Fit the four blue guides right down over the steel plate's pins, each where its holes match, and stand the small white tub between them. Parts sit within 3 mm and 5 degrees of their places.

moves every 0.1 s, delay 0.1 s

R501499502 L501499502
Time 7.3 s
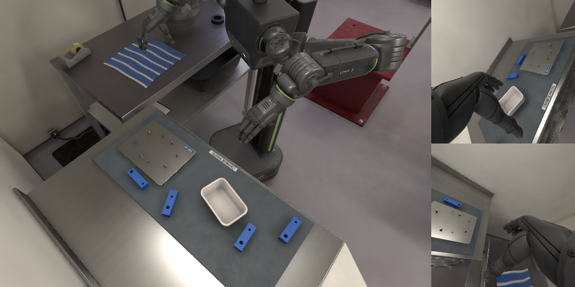C555 R452627442500600500409500459081t513490603i518589604m503589605r489590602l476588586e462585528 L528641364500600500591500541081t513510603i518411604m503410605r489410602l476412586e615608405

B501501503
B504505512
B508510525
B513515539
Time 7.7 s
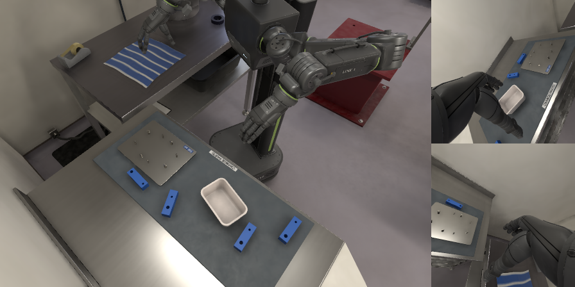C555 R453627439500600500410500457081t513490603i518589604m503589605r489590602l476588586e462585525 L530641363500600500590500543081t513510603i518411604m503410605r489410602l476412586e616608405

B516520550
B519525560
B521528568
B523530575
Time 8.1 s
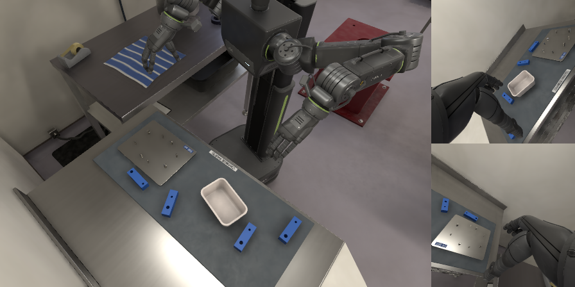C555 R463627408500600500419500442081t513490603i518589604m503589605r489590602l476588586e457585494 L553641348500600500581500558081t513510603i518411604m503410605r489410602l476412586e631608405

B524532579
B525533580
B525533580
B524531577
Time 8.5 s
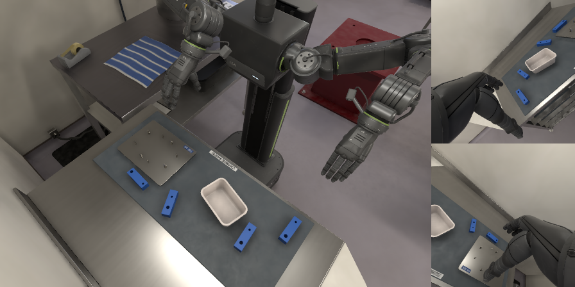C555 R482627378500600500432500427081t513490603i518589604m503589605r489590602l476588586e457585466 L581641336500600500568500573081t513510603i518411604m503410605r489410602l476412586e644608408

B522529573
B520527566
L499498503 B518523557
B515518546
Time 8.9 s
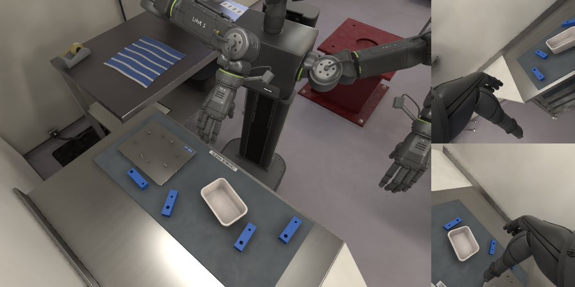C555 R509627349500600500450500413081t513490603i518589604m503589605r489590602l476588586e466584425 L615641331500600500550500587081t513510603i518411604m503410605r489410602l476412586e662608416

R498500502 B511513534
B507509521
hold
hold
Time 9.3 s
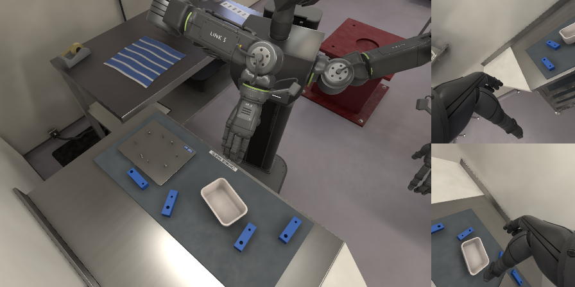C555 R518627341500600500456500410081t513490603i518589604m503589605r489590602l476588586e470585414 L626641330500600500544500590081t513510603i518411604m503410605r489410602l476412586e667608418

hold
hold
hold
hold
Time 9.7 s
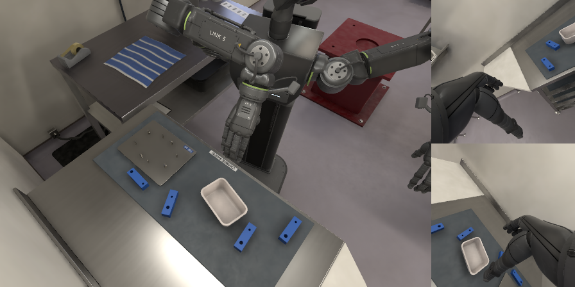C555 R517627342500600500456500410081t513490603i518589604m503589605r489590602l476588586e470585414 L625641331500600500544500590081t513510603i518411604m503410605r489410602l476412586e667608418

hold
hold
R500500502500499500500
R507507497500495500500t500506501i500494501m500494500r500494500l500496502e505500496
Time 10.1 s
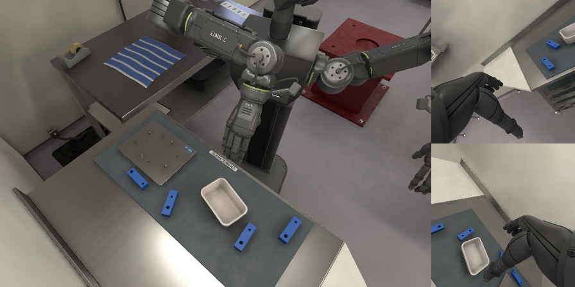C555 R518627342500600500456500410081t513490603i518589604m503589605r489590602l476588586e471585414 L625641330500600500544500590081t513510603i518411604m503410605r489410602l476412586e667608418

R516516491500490500500t500511501i500489501m500488500r500488500l500491504e508504491
R527527483500482500500t500511501i500488501m500488500r500488500e511512482
R534536476500476500500t500512500i500489500m500488500r500489500l500495503
R539544471500471500500t500505500i500498500m500499500r500495500l501495502
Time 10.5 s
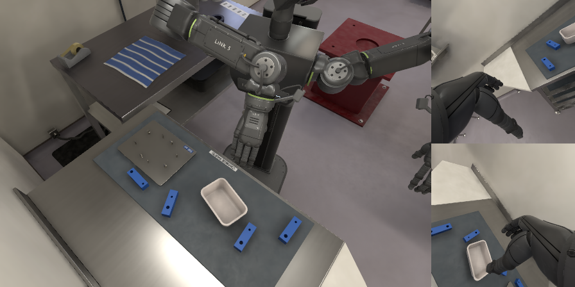C555 R524633338500600501468501405064t513501605i518577606m503578605r490578602l476580590e473586412 L625641330500600500544500590081t513510603i518411604m503410605r489410602l476412586e667608418

R542550470499468499500t501517500i500492500m500496500r500495500l501493502
R543555470499466499500t500503500i500497500m500496500
R544558471499465499500t500510500i500495500m500496500e514557462
R543561473499464499500t499496500i500501500m500498500r500499500e513574462
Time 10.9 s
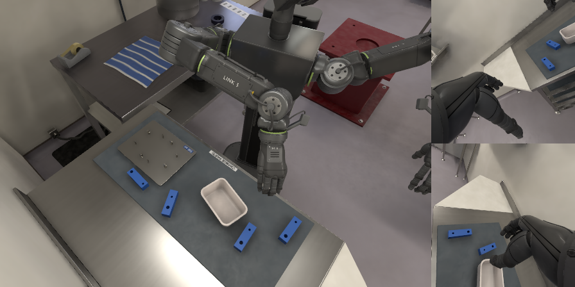C555 R539652326499600501510501401046t513512605i518570606m503572605r490572602l477573592e478602397 L625641330500600500544500590081t513510603i518411604m503410605r489410602l476412586e667608418

R542564475499464499500i500501500m500499500e515587465
R538567476499465499500e522584473
R534568478499466499500e530573481
R527565482498469499500e531560489
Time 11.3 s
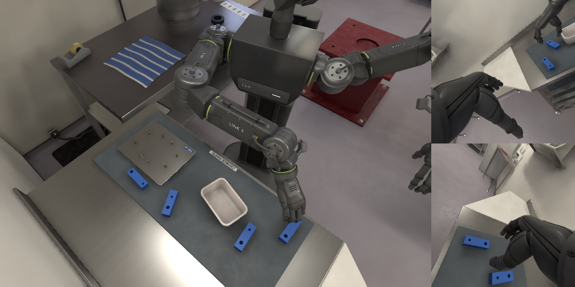C555 R553674317499600502549502413049t512509605i518571606m503571605r490571602l477572592e485629387 L625641330500600500544500590081t513510603i518411604m503410605r489410602l476412586e667608418

R521557487498472499500e530550494
R513546493498478499500
R506535498499484499500
R502522501499491499500
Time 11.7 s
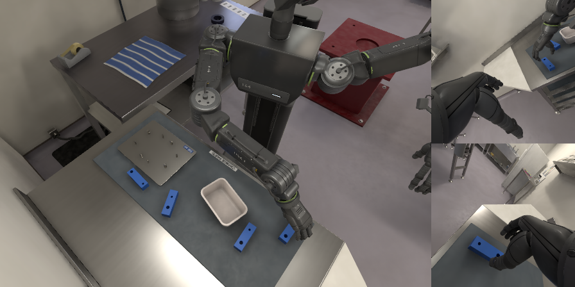C555 R558690313499600501570501429050t512509605i518571606m503571605r490571602l477572592e492641385 L625641330500600500544500590081t513510603i518411604m503410605r489410602l476412586e667607418

hold
R500502501
hold
hold
hold
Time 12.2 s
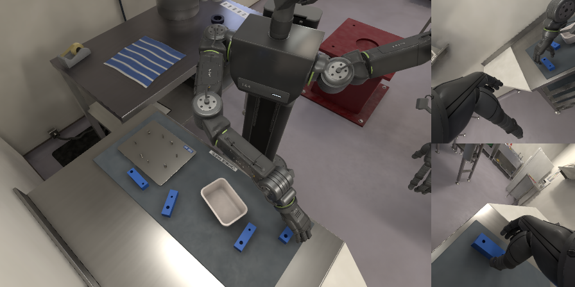C555 R559694313500600500574500433050t512509605i518571606m503571605r490571602l477572592e494645385 L625641330500600500544500590081t513510603i518411604m503410605r489410602l476412586e667607418

hold
R499499502
R498498503
hold
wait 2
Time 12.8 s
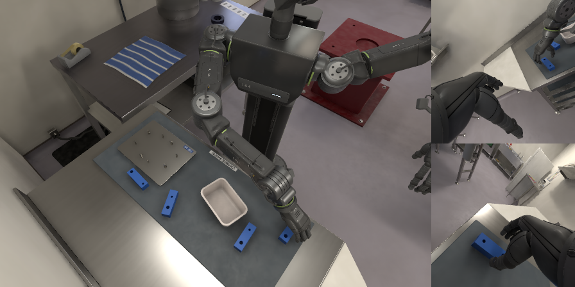C555 R558694313500600500574500433050t512509605i518571606m503571605r490571602l477572592e493645385 L625641330500600500544500590081t513510603i518411604m503410605r489410602l476412586e667607418

hold
R499505500
R499512499
R499519499
R499522500t500501500i500498500m500497500r500497500l500497500
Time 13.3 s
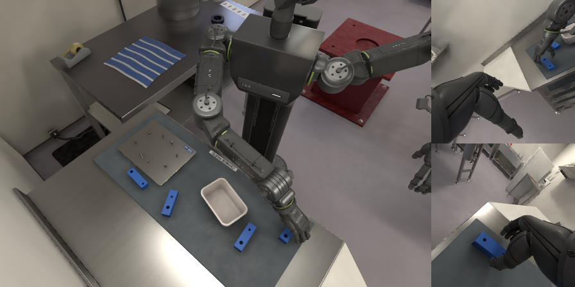C555 R558697312500600500574500433050t512509605i518571606m503571605r490571602l477572592e494647385 L625641330500600500544500590081t513510603i518411604m503410605r489410602l476412586e667607418

R499519501t500506500i500493500m500491500r500492500l500492500
R499514502t500511500i500489500m500488500r500488500l500489500
R499508502t500510500i500488500m500488500r500488500l500489500
R499504502t500510500i500494500m500495500r500495500l500496500
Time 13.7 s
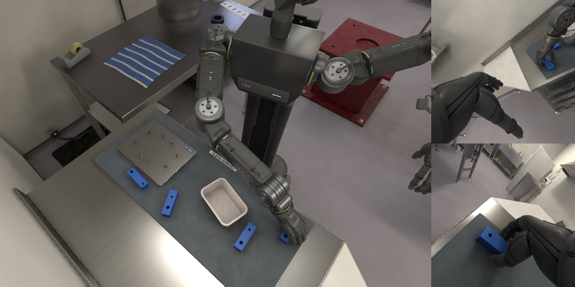C555 R558703312500600500574500433030t512517605i518560606m503559606r490560602l477561592e495651386 L625641330500600500544500590081t513510603i518411604m503410605r489410602l476412586e667607418

R499502501t500505500i500494500m500495500r500495500l500496500
R499500501t500501499i500497499m500498499r500495500l500496500
R499496502t501508497i500493498m500496498r500493500l500493500
R499491502t502518495i500491497m500495498r500498499
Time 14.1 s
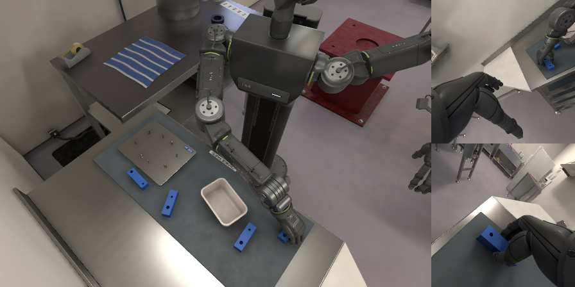C555 R558703312500600500574500433025t513519605i518556605m503556605r489555603l477556592e495651386 L625641330500600500544500590081t513510603i518411604m503410605r489410602l476412586e667607418

R499483502t502523493i500490497m500495498r500497499
R499478502
R500477502t500521493i499489497r500498499l500498500
R500480502e500487498
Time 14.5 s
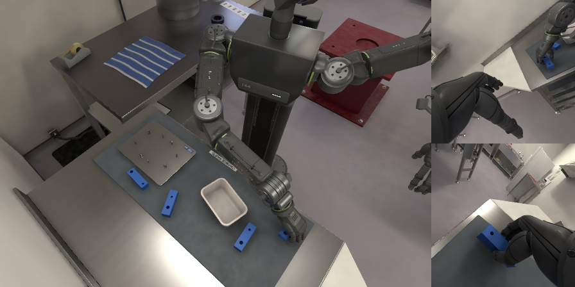C555 R558697312500600500574500433023t514521604i518556605m503556605r489554602l477553592e494648386 L625641330500600500544500590081t513510603i518411604m503410605r489410602l476412586e667607418

hold
R499494502i500488497m501495499
hold
hold
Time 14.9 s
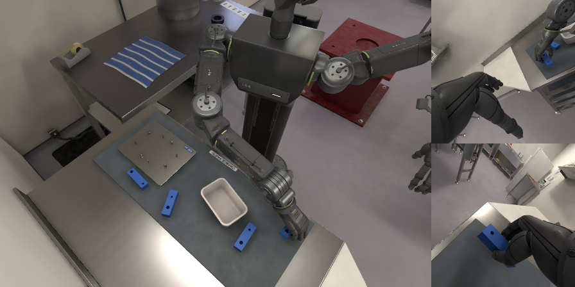C555 R558695312500600500574500433023t514521604i517557605m503556605r489555602l477553592e493646385 L625641330500600500544500590081t513510603i518411604m503410605r489410602l476412586e667607418

hold
R495489505500499500500t498520494l501499499
R488479509
R474472517500498500500
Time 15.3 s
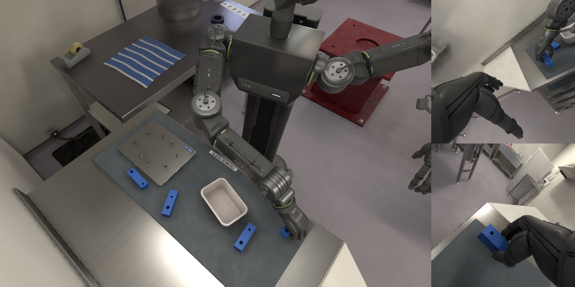C555 R557692313500600500574500433023t513521604i518556605m504556605r489555602l477553592e491644385 L625641330500600500544500590081t513510603i518411604m503410605r489410602l476412586e667607418

R460472526t498518495i500489497
R445479535500498500500t498517495i500490497l500499500e432487518
R436486541500498500500i499491497r501499500e427490526
R431494545500497500500t498516496m500496499e426495534
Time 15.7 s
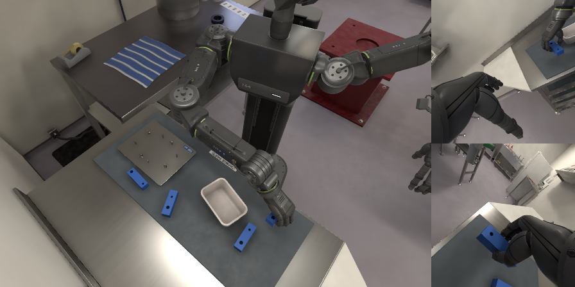C555 R541685323500600499576499434023t513520604i518556605m504555605r489555602l477554592e470640391 L625641330500600500544500590081t513510603i518411604m503410605r489410602l476412586e667608418

R430498546501497500500t499517496e431499540
R430500545501497500500t499520494i500490497r500498499e436501545
R430499544501497500500t500521493m500495498
R429499543501497500500
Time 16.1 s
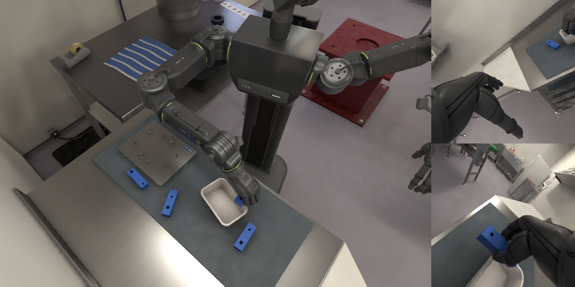C555 R518684338501600498578498437023t512520604i518556605m504556605r490555602l477554592e448639406 L625641330500600500544500590081t513510603i518411604m503410605r489410602l476412586e667608418

R429499543501497501500
R430499543501497501500i500489497e458502559
R430500543501497500500e464501561
R430499543501497500500
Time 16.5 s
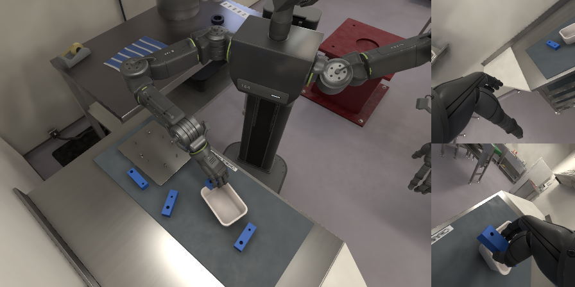C555 R495684352500600498580499439023t512520604i518556605m504556605r490555602l477554592e433641426 L625641330500600500544500590081t513510603i518411604m503410605r489410602l476412586e667608418

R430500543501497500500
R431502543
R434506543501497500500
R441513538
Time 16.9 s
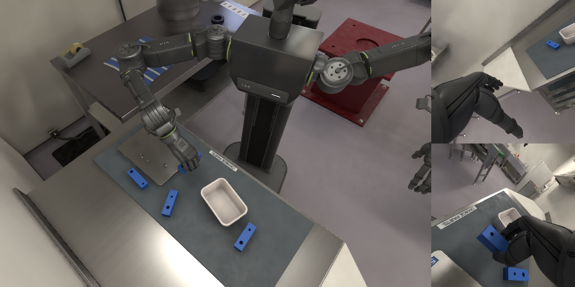C555 R475684365501600498581498441023t512520604i518556605m504556605r490555602l477554592e426642443 L625641330500600500544500590081t513510603i518411604m503410605r489410602l476412586e667608418

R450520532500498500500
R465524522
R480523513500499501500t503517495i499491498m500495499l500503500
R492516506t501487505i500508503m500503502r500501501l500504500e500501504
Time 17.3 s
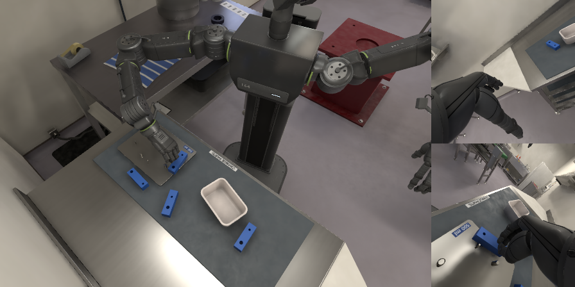C555 R459691375501600498582498443000t512539599i518546603m504551603r490553601l477553592e424644460 L625641330500600500544500590081t513510603i518411604m503410605r489410602l476412586e667608418

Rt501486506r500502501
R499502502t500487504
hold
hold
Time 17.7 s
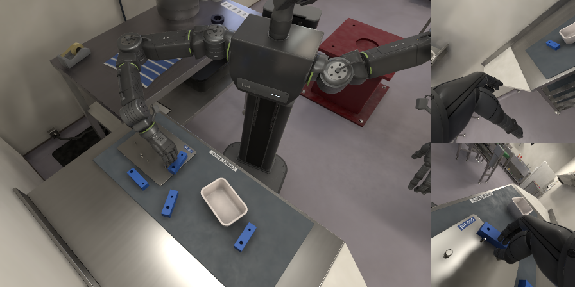C555 R459694376500600498583499444017t513525604i518554606m504554606r490555602l477556592e424644460 L625641330500600500544500590081t513510603i518411604m503410605r489410602l476412586e667608418

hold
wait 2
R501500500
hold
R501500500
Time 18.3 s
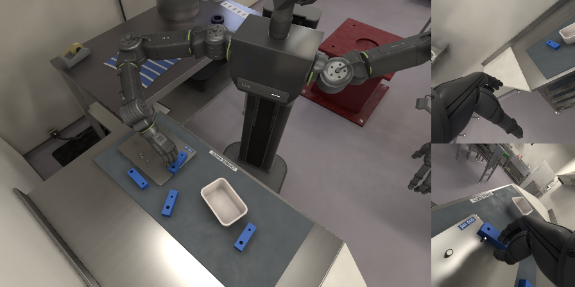C555 R459694376500600498583499444017t513524604i518555606m504554606r490555602l477556592e424644460 L625641330500600500544500590081t513510603i518411604m503410605r489410602l476412586e667608418

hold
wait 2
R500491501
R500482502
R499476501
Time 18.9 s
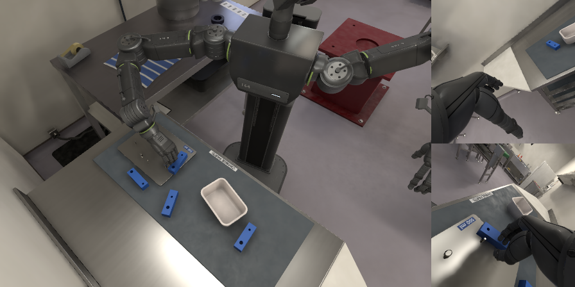C555 R459693375500600498583499444017t513524604i518555606m504554606r490555602l477556592e424643460 L625641330500600500544500590081t513510603i518411604m503410605r489410602l476412586e667608418

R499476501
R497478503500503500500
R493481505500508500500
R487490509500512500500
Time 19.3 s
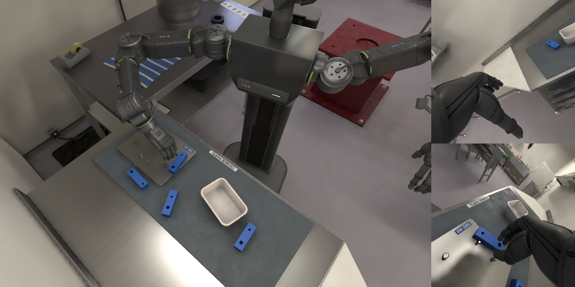C555 R458686376500600498582499443017t513524604i518555606m504554606r490555602l477556592e424642460 L625641330500600500544500590081t513510603i518411604m503410605r489410602l476412586e667608418

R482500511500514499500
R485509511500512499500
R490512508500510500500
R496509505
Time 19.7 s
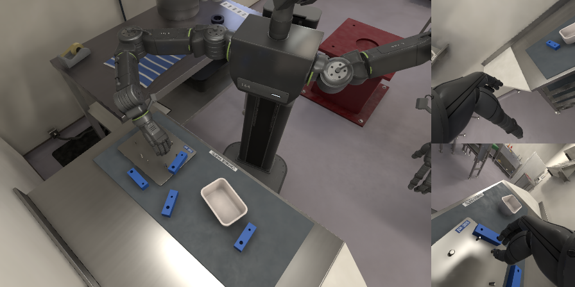C555 R453685379500600498572498431017t513524604i518555606m504554606r490555602l477556592e424641468 L625641330500600500544500590081t513510603i518411604m503410605r489410602l476412586e667608418

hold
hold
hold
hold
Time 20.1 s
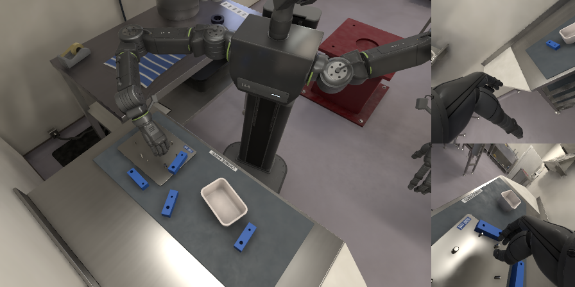C555 R453687380500600498570499428017t513524604i518555606m504554606r490555602l477556592e424641469 L625641330500600500544500590081t513510603i518411604m503410605r489410602l476412586e667608418

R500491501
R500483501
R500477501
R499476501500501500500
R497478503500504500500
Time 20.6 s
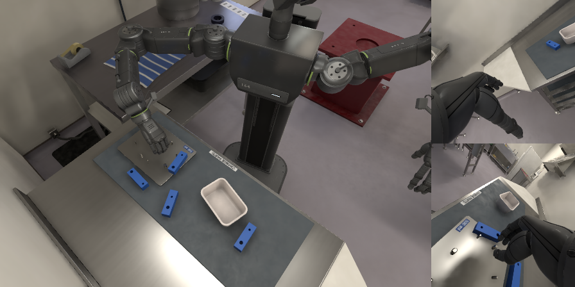C555 R452681380500600498570499428017t513524604i518555606m504554606r490555602l477556592e424640469 L625641330500600500544500590081t513510603i518411604m503410605r489410602l476412586e667608418

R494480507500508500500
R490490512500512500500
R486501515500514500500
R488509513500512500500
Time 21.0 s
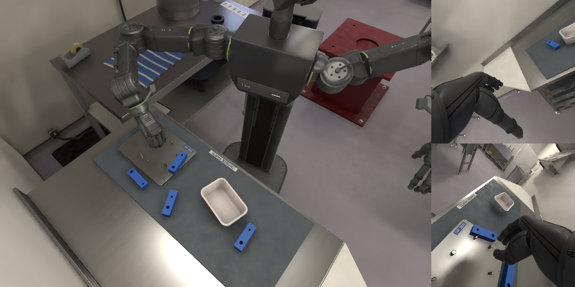C555 R451676381500600498564499423017t513524604i518555606m504554606r490555602l477556592e425639472 L625641330500600500544500590081t513510603i518411604m503410605r489410602l476412586e667608418

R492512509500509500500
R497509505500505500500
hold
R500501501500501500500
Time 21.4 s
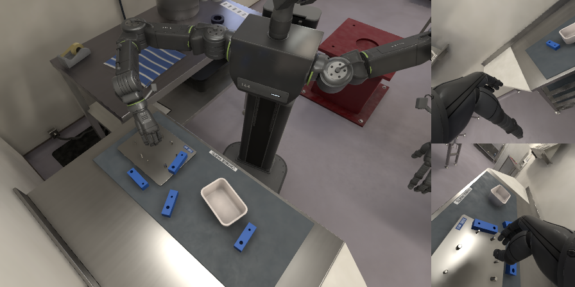C555 R447679385499600498554499416017t513524604i518555606m504554606r490555602l477556592e426639477 L625641330500600500544500590081t513510603i518411604m503410605r489410602l476412586e667608418

hold
hold
R508498496500495500500t500497501i500503500m500503500r500503500l499503500
R517497490500489500500t500491501i500508500m500509500r500508500l499509500
R531502483501481500500t500486501i500513500m500514500r500510500l500512500e495502466
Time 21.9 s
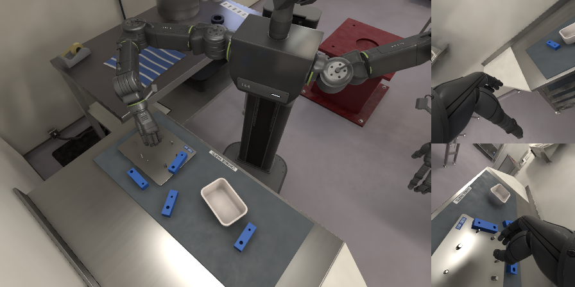C555 R449679384500600498556499417021t513523605i518556606m504556606r490557602l477558592e425639475 L625641330500600500544500590081t513510603i518411604m503410605r489410602l476412586e667608418

R539510478501475500500t500487500i500513500m500513500r500511500l501510500e496503455
R541520477501472500500r500509500
R536528479501473500500l500503500
R525529486500477500500l499503500
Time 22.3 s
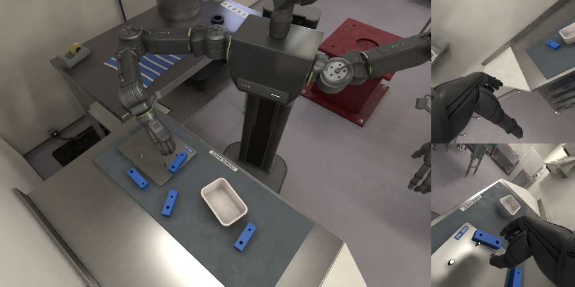C555 R461683376500600500577500436048t512509605i518570606m504570606r490570602l478570592e424641460 L625641330500600500544500590081t513510603i518411604m503410605r489410602l476412586e667608418

R514526493500483500500
R506517498500490500500
hold
hold
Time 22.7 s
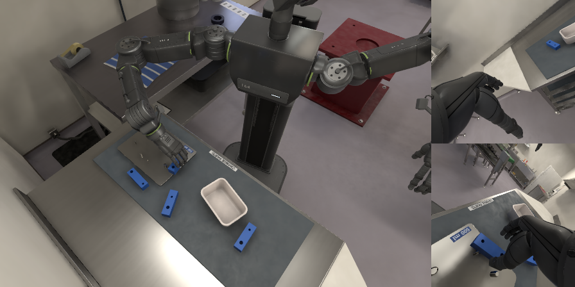C555 R466692373500600501587500451049t513508605i518571606m504571606r490571602l477572592e425644453 L625641330500600500544500590081t513510603i518411604m503410605r489410602l476412586e667608418

R500500501
hold
hold
R500506501
R500512501
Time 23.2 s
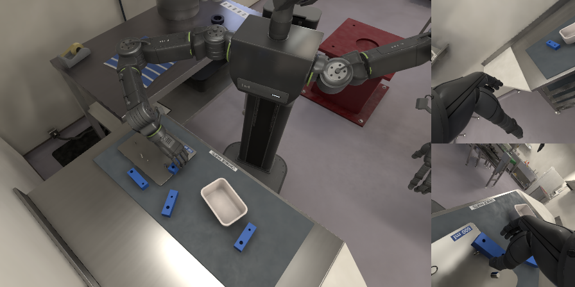C555 R466692373500600500588500452050t513508605i518571606m504571606r490571602l477572592e425644453 L625641330500600500544500590081t513510603i518411604m503410605r489410602l476412586e667608418

R500519502
R500522502t500502500i500498500m500497500r500497500l500497500
R500519501t500508500i500492500m500491500r500492500l500491500
R500514501t500511500i500489500m500488500r500488500l500488500
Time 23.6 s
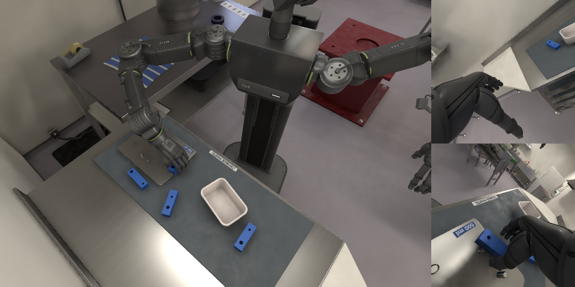C555 R466699373500600501588500452044t513511605i518568606m504567606r490568602l477569592e425647453 L625641330500600500544500590081t513510603i518411604m503410605r489410602l476412586e667608418

R500507501t500511500i500488500m500487500r500488500l500489500
R500503500t500509500i500493500m500494500r500494500l500495500
Rt500504500i500495500m500496500r500495500l500496500
Rt500504499i500497499m500498499r500494500l500494500
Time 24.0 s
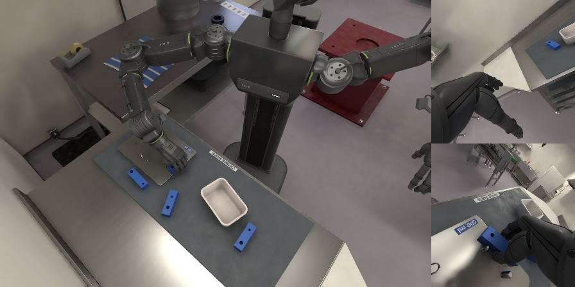C555 R466701373500600500588500452025t513519605i518558606m504557606r490557603l477559592e425648453 L625641330500600500544500590081t513510603i518411604m503410605r489410602l476412586e667608418

R500497501t501512496i500493498m500496498
R499492501t502520494i499490497m500494498r500497499
R499484501t501522493i499490497m500495498r500496499
R500478501t500522493i500488496m500494498l500498500
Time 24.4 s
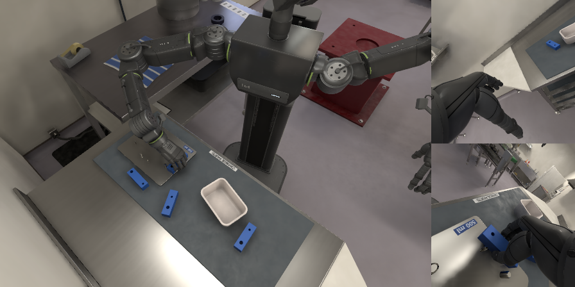C555 R465699373500600500588500452023t514521604i517556605m503556605r489554603l477553592e425647453 L625641330500600500544500590081t513510603i518411604m503410605r489410602l476412586e667608418

R501477501
R501481501
R500488501t499521493i499488497l501498499
hold
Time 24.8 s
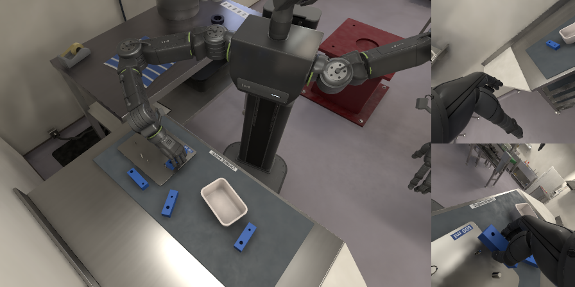C555 R466693373500600500588501452023t514520604i518556605m503555605r489554603l477552592e425645453 L625641330500600500544500590081t513510603i518411604m503410605r489410602l476412586e667608418

hold
Rt498520494r501496499l501500500
Rt498518495i500489497
Rt498517495i500490497m500495499
